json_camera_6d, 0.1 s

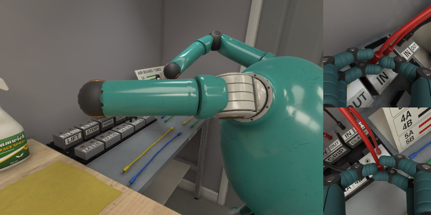R -54 -31 955, -42 53 74, 88 2 48, 0, tips 0 -8 130, 12 10 133, -12 0 128. L -263 10 963, -9 16 98, 93 -35 14, 0, tips 0 11 129, 12 -12 130, -12 0 125. Base. Camera 1262, 3 -94 -33
{"right": {"position": [-0.054, -0.031, 0.955], "rotation": [-0.240, -0.846, 0.476, 0.877, 0.021, 0.481], "gripper": 0.000, "thumb": [0.000, -0.008, 0.130], "index": [0.012, 0.010, 0.133], "middle": [-0.012, 0.000, 0.128]}, "left": {"position": [-0.263, 0.010, 0.963], "rotation": [-0.369, -0.922, 0.117, 0.925, -0.352, 0.140], "gripper": 0.000, "thumb": [0.000, 0.011, 0.129], "index": [0.012, -0.012, 0.130], "middle": [-0.012, 0.000, 0.125]}, "base": [0.000, 0.000, 0.000]}

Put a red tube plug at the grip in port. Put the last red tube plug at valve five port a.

{"right": {"position": [-0.054, -0.031, 0.955], "rotation": [-0.240, -0.846, 0.476, 0.877, 0.021, 0.481], "gripper": 0.000, "thumb": [0.000, 0.004, 0.121], "index": [0.012, -0.006, 0.124], "middle": [-0.012, -0.002, 0.126]}, "left": {"position": [-0.264, 0.009, 0.960], "rotation": [-0.208, -0.951, 0.228, 0.976, -0.185, 0.119], "gripper": 0.012, "thumb": [0.000, 0.017, 0.130], "index": [0.012, -0.018, 0.130], "middle": [-0.012, -0.012, 0.128]}, "base": [0.000, 0.000, 0.000]}
